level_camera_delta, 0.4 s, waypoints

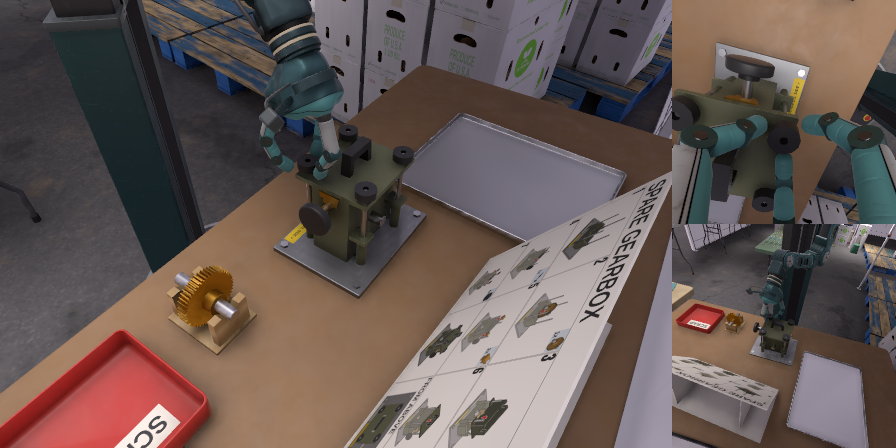R -37 405 538, 1 100 0, -62 0 78, 39, tips 0 -27 152, 25 14 153, -24 14 152. Base. Camera 571, 1 70 71, 100 -1 0

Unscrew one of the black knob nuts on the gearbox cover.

R500500500500500500494t500504500i496497500m503499500 B500500500
